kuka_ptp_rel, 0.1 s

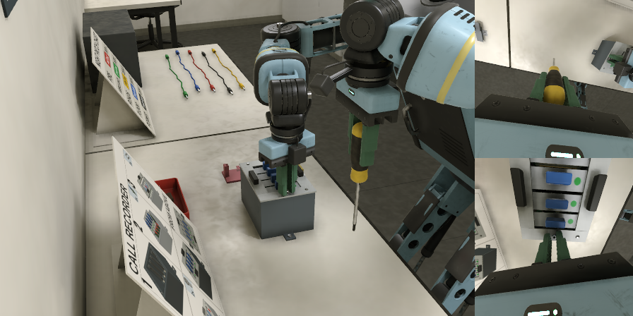R joints 111 -1 -91 78 -93 87 -28, 478 83 118, 0 2 -100, -96 -29 -1, 11. L joints 134 61 -86 110 -73 106 -127, 436 313 312, -1 0 -100, 1 -100 0, 29. Torso joints 426. Base. Camera 794 965 702, -20 -85 -48, -97 25 -4

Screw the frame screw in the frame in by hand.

R: PTP_REL {A1 0.00, A2 0.03, A3 0.00, A4 0.10, A5 0.00, A6 0.01, A7 0.08}
R: GRIP(8.8)
L: GRIP(0.0)
